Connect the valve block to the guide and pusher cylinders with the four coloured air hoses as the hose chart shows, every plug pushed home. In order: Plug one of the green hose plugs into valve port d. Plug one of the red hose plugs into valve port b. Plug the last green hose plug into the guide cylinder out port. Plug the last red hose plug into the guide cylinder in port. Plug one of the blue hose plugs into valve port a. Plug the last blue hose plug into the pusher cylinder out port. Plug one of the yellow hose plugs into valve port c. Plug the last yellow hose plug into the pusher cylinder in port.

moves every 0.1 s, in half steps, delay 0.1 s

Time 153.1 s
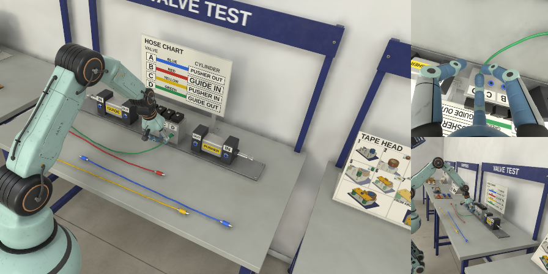C537 R477732550528593522433502575022t500466647i510506646m490506646e425617480

R498512473500532503500
R499512474500532503500
R499514474499532502500
R499514474499532502500
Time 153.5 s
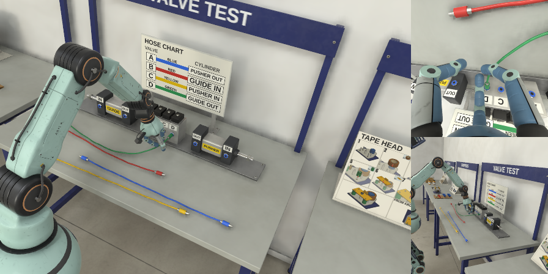C537 R477735544531594516453501589022t500466647i510506646m490506646e425617480

R501516476502532501500
R502518474502532501500
R499520474500530503500
R500522477500530503500
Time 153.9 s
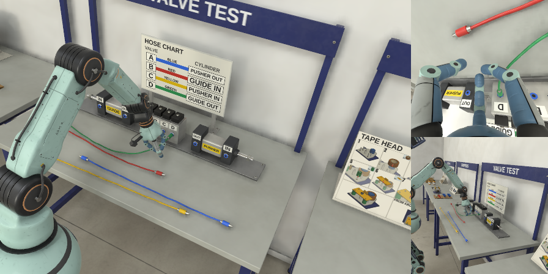C537 R477738539533594509473500596022t500466647i510506646m490506646e425617480

R502522477502532501500
R502522477502532501500
R501524478502532501500
R501528478499530502500
